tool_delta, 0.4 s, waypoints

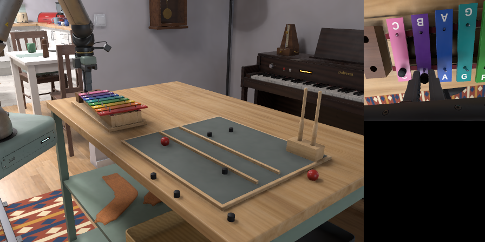R -360 289 1246, 0 100 0, 56 0 -83, 13. Base. Camera 1186, 0 32 95, 100 0 0

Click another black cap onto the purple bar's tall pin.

R502499503500500500487 B500500500
